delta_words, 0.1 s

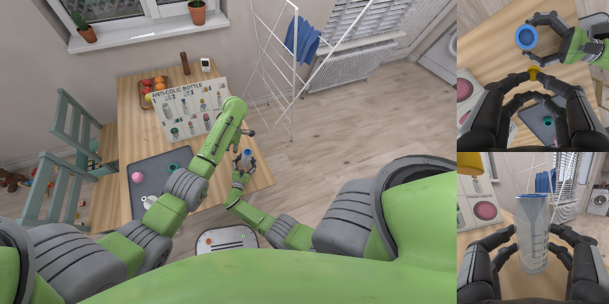R 96 802 408, 30 6 95, 95 0 -30, 50, tips 18 -33 146, 18 32 146, -18 32 146, -18 -33 146. L 18 681 410, -1 100 0, -16 0 -99, 8, tips 18 12 146, 18 -12 147, -18 -6 145, -18 5 145. Base. Camera 1615, 0 87 49, 100 0 0

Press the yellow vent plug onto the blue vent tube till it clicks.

R right 0 close 14t500510498i500485497m500485497r500515497 L right 48 up 5 away 4 tipaway 0 close 8t500487494i500521490m500517491r500483491 B500500500
